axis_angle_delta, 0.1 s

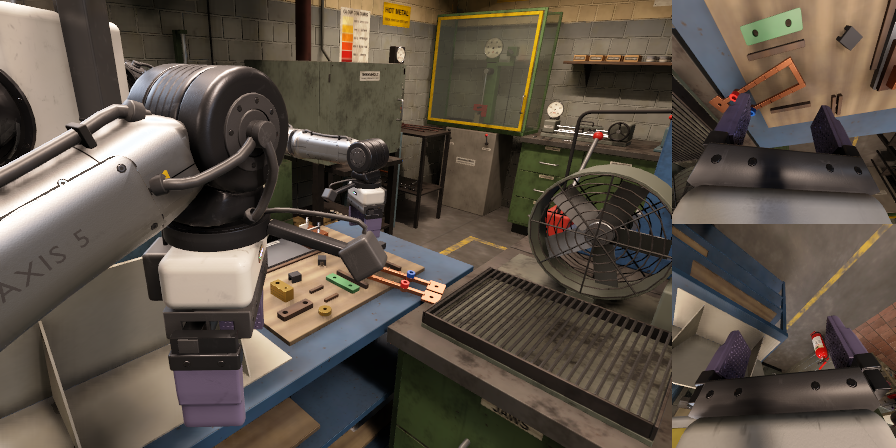R 347 -357 298, 0 0 -100, 0 -100 0, 94. L 531 292 145, 0 0 -100, -31 95 0, 76. Base. Camera 411 -615 510, 5 93 -37, 100 -5 3

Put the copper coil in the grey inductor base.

right position: 0.0 0.0 0.0
left position: 0.7 -0.3 -0.6; rotation: 0.01 0.14 -0.99 4.2; gripper: 7.0
base: 0.0 0.0 0.0
